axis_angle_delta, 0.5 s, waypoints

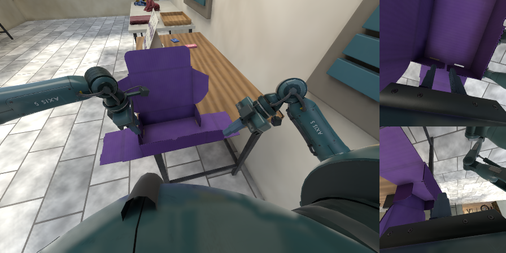R 361 -218 884, 10 65 -76, -99 4 -9, 0. L 487 88 859, 11 -14 -98, -99 -3 -11, 33. Base. Head -14 49. Camera 104 -20 1253, 64 -16 -75, -25 -97 0

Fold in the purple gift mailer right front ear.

right position: 0.5 -0.1 -3.6; rotation: 0.62 0.56 0.54 0.3
left position: -0.1 0.1 -0.6; rotation: 0.50 0.85 -0.16 0.5; gripper: 3.4
base: 0.0 0.0 0.0
